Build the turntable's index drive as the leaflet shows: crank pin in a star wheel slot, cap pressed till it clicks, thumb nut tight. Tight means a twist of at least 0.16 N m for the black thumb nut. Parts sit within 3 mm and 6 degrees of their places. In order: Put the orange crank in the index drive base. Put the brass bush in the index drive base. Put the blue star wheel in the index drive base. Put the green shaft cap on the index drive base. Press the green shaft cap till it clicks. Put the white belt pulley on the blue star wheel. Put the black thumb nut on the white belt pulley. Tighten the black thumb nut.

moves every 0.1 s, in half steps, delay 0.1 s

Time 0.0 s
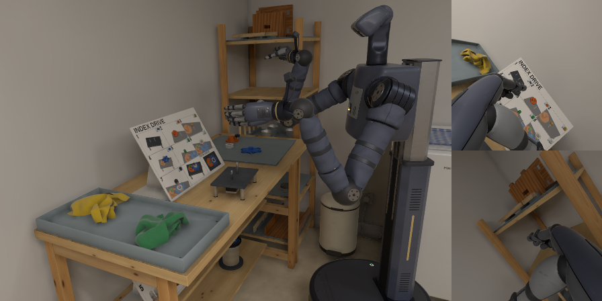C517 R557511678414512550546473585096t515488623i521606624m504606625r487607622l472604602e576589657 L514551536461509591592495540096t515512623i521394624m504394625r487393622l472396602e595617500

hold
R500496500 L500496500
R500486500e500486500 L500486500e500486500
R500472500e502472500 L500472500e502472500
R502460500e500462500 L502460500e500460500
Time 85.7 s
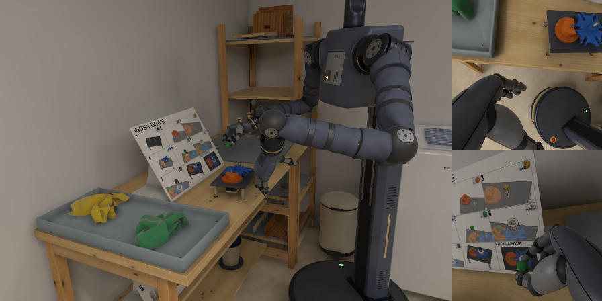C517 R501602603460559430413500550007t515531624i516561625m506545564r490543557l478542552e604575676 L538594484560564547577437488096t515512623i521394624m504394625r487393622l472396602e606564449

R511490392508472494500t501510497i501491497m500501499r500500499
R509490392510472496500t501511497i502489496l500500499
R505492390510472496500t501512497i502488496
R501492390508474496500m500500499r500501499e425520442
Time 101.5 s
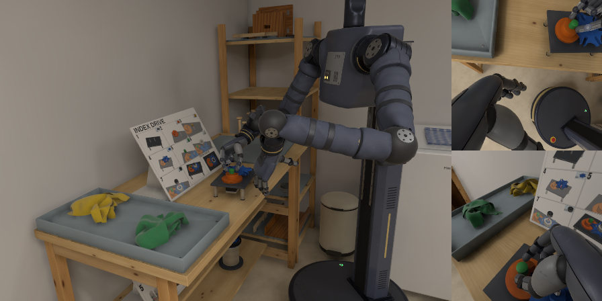C517 R502607538500571430400500500014t514526624i515565626m507545563r491542557l478542551e566585642 L538594484560564547577437488096t515512623i521394624m504394625r487393622l472396602e606564449

R501464520498504500500t501487500m500499504l501497504e496492518
R505468548498510500500m499500506l501498505e511494538
R506482578498518500500m499499505r500500502l500500503e535498555
R508496598494524500500r500500502l500500503e554498565
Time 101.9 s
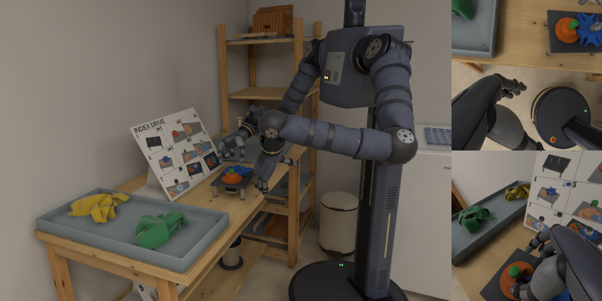C517 R503601545496570429400500506037t515511624i515582626m506544570r490541563l479539557e567584646 L538594484560564548577437488096t515512623i521394624m504394625r487393622l472396602e606564449

R507500604492526502500m500499503r500500502e566494570
R509504606490528502500m500500501r500500502
R507506606490528504500l500500501
R507508606490530504500
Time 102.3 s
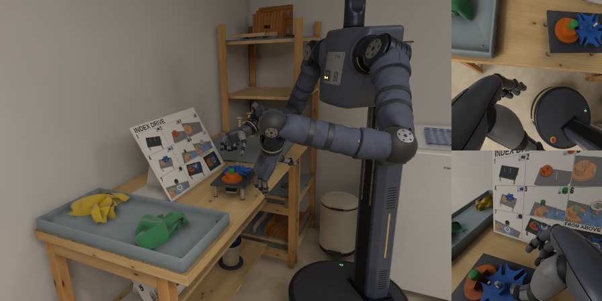C517 R504601568480565427404500527037t515511624i515583626m506543574r490540565l478539559e581583661 L538594484560564548577437488096t515512623i521394624m504394625r487393622l472396602e606564449

R507510606490532504500e585486542
R509510606492532504500
R509510604492532504500
R507512604494534504500
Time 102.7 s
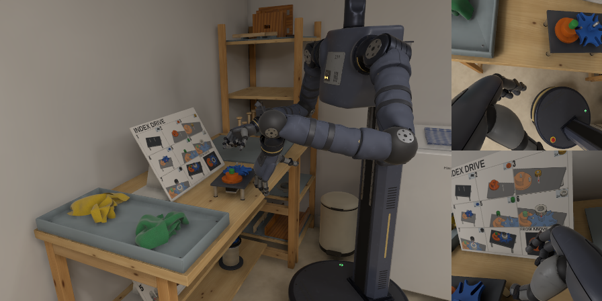C517 R505602592461560430412500548037t515511624i515583626m506543574r490540566l478539559e600579670 L538594484560564548577437488096t515512623i521394624m504394625r487393622l472396602e606564449

R507512602498534502500e574490502
R507510602500534500500e562488500
R505510604500534500500e556490495
R505512604502534498500e548492493
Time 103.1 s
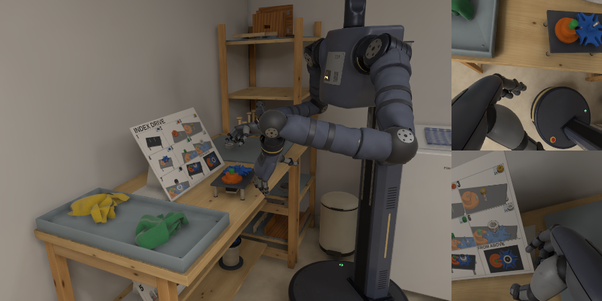C517 R506604615444558440427500568037t515511624i515583626m506543574r490540566l478539559e616576672 L538594484560564548577437488096t515512623i521394624m504394625r487393622l472396602e606564449

R507514602504534494500e536492495
R505512602506534492500e526492497
R505512602506534492500e518494498
R505512602506532492500e512494502
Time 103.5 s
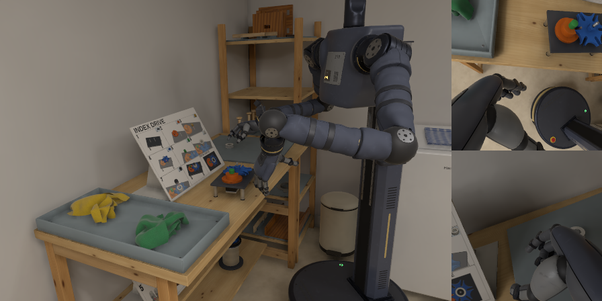C517 R507607639434562458446500584037t515511624i515583626m506543574r490540566l478539559e624574672 L538594484560564547577437488096t515512623i521394624m504394625r487393622l472396602e606564449

R503512602504530490500e508494506
R503512600504528490500e502492506
R504514594504526492500e500494506
R504512582502524496500e500496506
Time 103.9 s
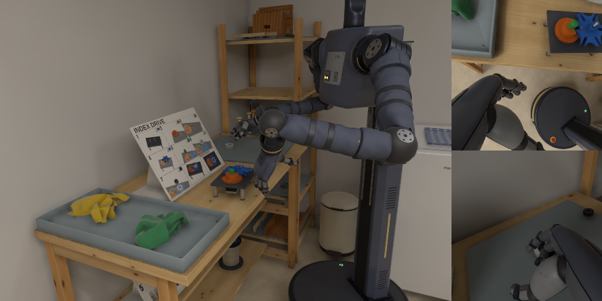C517 R508610662431568475466500594037t515511624i515583626m506543574r490540566l478539559e626572673 L538594484560564547577437488096t515512623i521394624m504394625r487393622l472396602e606564449

R502510568502520498500
R503510554502514498500
R503512542500510498500
R501514530500508498500
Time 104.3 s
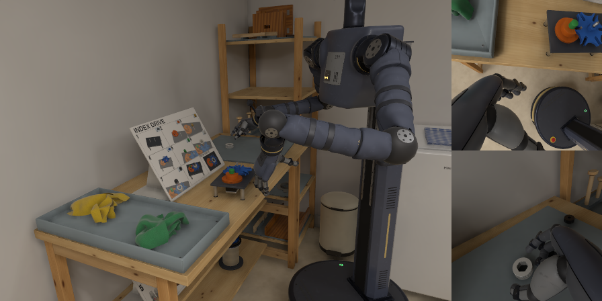C517 R508612676430569484478500598037t515511624i515583626m506543574r490540566l478539559e626571674 L538594484560564547577437488096t515512623i521394624m504394625r487393622l472396602e606564449

R501516520500506500500
R500510510500504500500
R500504504
hold
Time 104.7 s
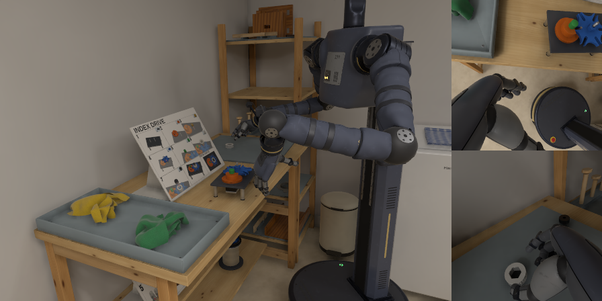C517 R508615680429569487482500598037t515511624i515583626m506543574r490540566l478539559e626572673 L538594484560564547577437488096t515512623i521394624m504394625r487393622l472396602e606564449

hold
R486516498e484508498
R474532495500502500500e472518489
R472536495e472522485
R480532495e478520485
